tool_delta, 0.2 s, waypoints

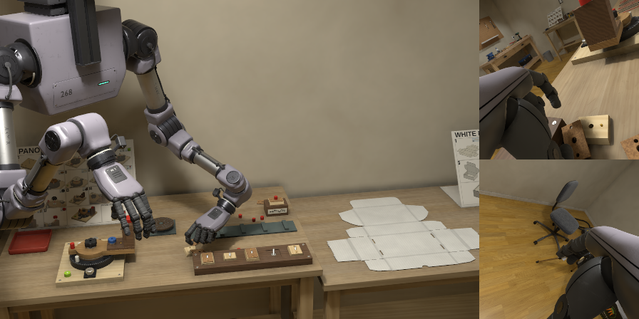R -254 637 1182, 0 100 0, 76 0 -65, 96, tips 15 -12 123, 26 105 124, 5 106 125, -16 106 122, -40 102 103. L -153 1000 1691, -29 95 -10, 63 27 73, 31, tips 15 -15 109, 24 -78 111, 5 -44 74, -11 -40 66, -27 -38 59. Base. Camera 1879, -1 38 92, 100 2 0

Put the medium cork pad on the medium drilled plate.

R500500500500500500500 L500501505501500500501t500500500i500500500m500500499r500500500l500500500 B500500500
